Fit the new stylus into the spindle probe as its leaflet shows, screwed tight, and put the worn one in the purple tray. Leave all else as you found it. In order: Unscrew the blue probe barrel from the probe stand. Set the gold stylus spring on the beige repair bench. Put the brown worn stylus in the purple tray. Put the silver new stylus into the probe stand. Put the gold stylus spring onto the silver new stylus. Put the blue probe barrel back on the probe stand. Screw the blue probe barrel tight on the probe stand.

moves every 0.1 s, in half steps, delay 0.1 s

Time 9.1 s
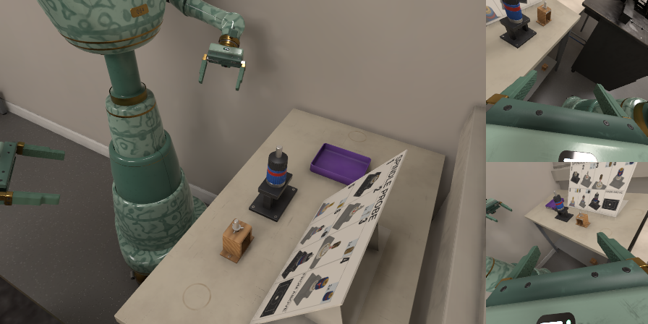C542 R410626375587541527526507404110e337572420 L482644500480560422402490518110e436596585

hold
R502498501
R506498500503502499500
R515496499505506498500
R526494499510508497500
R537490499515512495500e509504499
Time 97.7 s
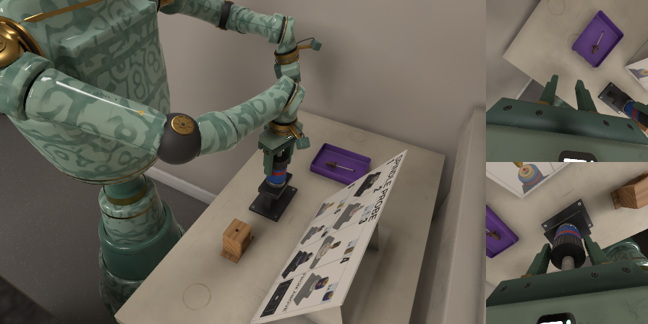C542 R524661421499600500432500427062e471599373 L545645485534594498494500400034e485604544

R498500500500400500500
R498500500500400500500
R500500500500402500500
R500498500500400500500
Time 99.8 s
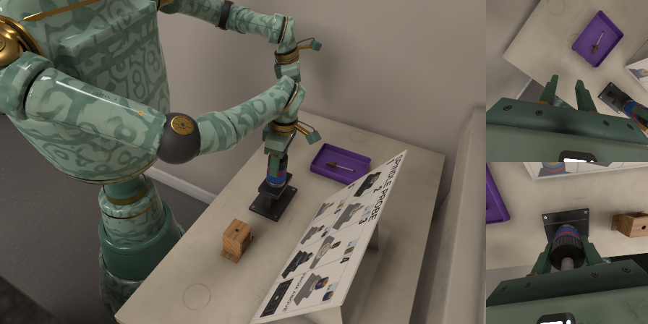C542 R525661420499600500442499419051e471599373 L545645484534594498494500400034e485604544

R498500504500600498500
R498500504500600500500e504492496
R498500506502598500500
R500500506500600498500
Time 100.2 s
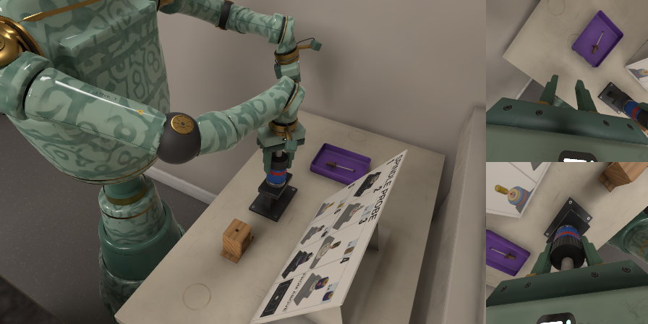C542 R524661420499600499404499474051e471598373 L545645484534594498494500400034e485604544

R500500506500600498500
R500500506500600498500
R502500506500600498500
R502500506500600498500
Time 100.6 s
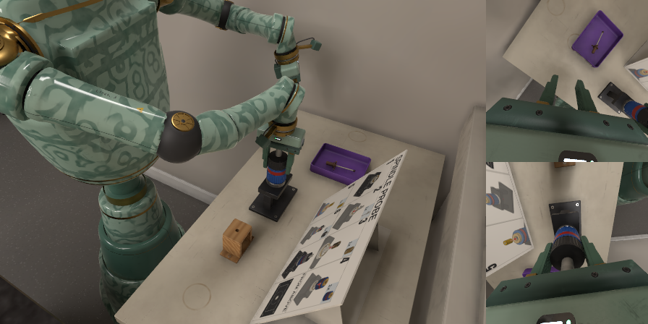C542 R524661420499600500418499557051e472597372 L545645484534594498494500400034e485604544

R502500504500600498500
R504500504500598498500
R504500504498600498500
R504500504498600498500
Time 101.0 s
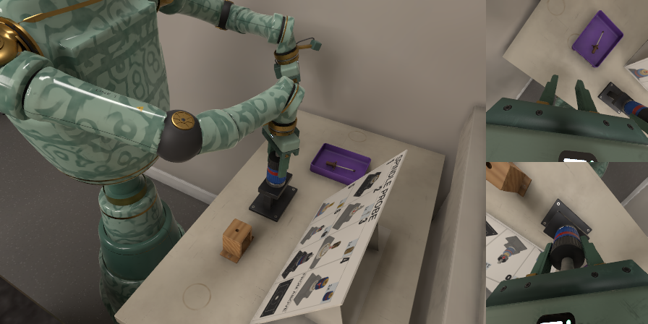C542 R524661421499600500480499598051e472596372 L545645484534594498494500400034e485604544

R504500502498600498500e504486500
R504500502498600498500
R504500502498600500500
R504500500498592500500
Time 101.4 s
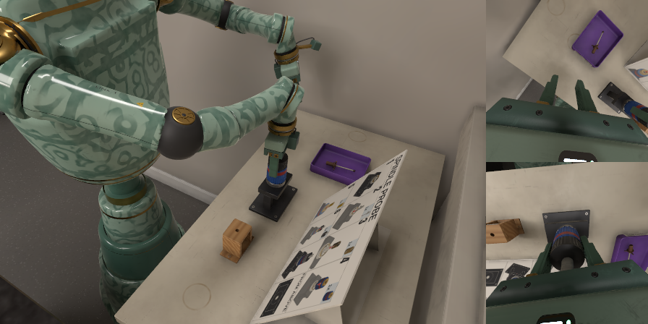C542 R524661421499600501554500584051e473594372 L545645485534594498494500400034e485604544

R502500500498558500500
R502500500498520500500
hold
hold
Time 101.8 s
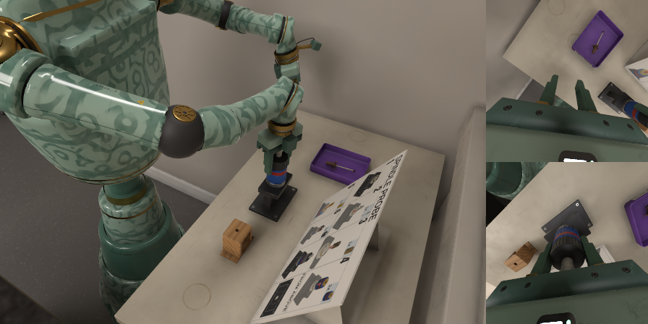C542 R524661421500600501580500560051e473594371 L545645485534594498494500400034e485604544

R502500500498542500500
R502500500498578500500
R502500498498556500500
hold
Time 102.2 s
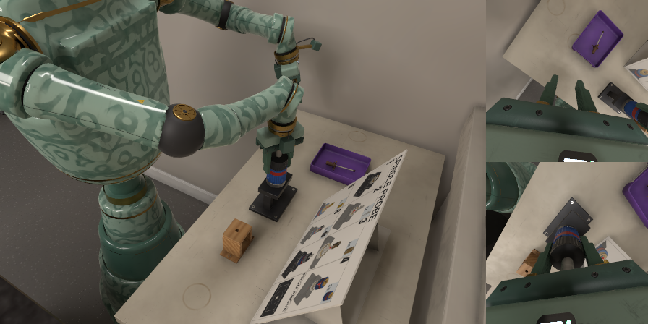C542 R524661421500600500594500534051e473593371 L545645485534594498494500400034e485604544

hold
hold
R500500498498500502514
R500500498498500502511
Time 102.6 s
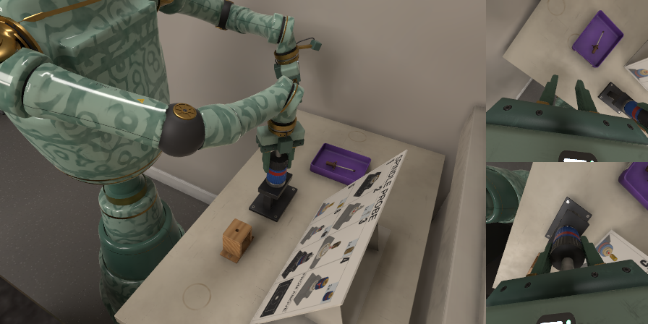C542 R524662421500600500597500526051e473593371 L545645485534594498494500400034e485604544

hold
R500500500500500500500
R500498500500478500500
R500498500500436500500
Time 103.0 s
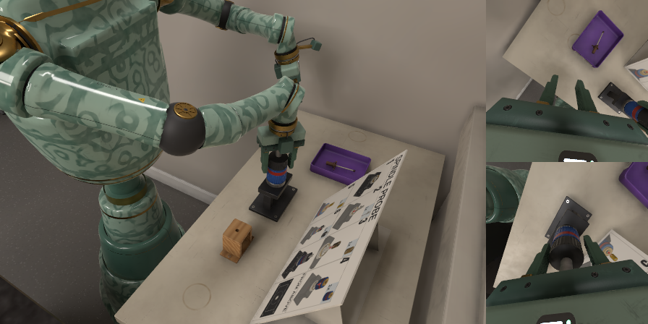C542 R525662421499600500596501528062e473593372 L545645485534594498494500400034e485604544

R498500502500408500500
R498500502500400500500
R500500500500400500500
R500498500500400500500
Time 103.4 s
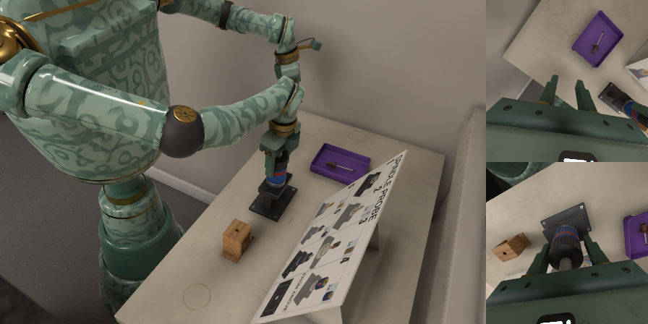C542 R525662421499600500548500588062e473595373 L545645485534594498494500400034e485604544

R500498500500400500500
R498500500500400500500
R498500500500400500500
R500500498500400500500e500500500
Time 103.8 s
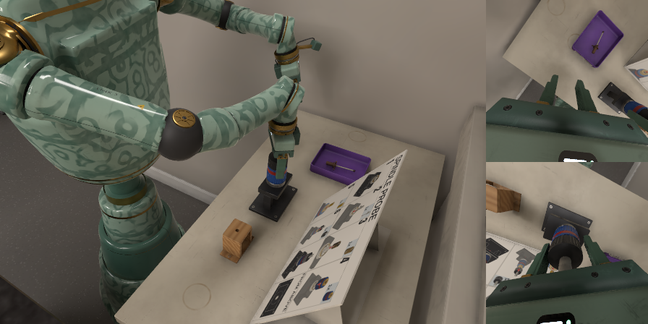C542 R524662421500600500483500598062e472596373 L545645485534594498494500400034e485604544

R500498500500402500500
R500498500500400500500
R498500500500400500500
R500500500500400500500
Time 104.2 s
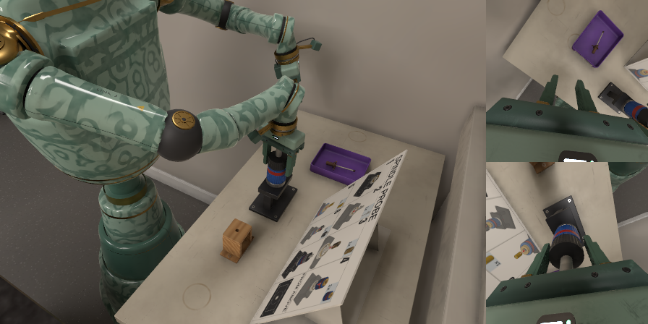C542 R525662421499600500414499551062e472597373 L545645485534594498494500400034e485604544

R500500500500400500500
R498498500500400500500
R498498500500400500500
R500500500500400500500
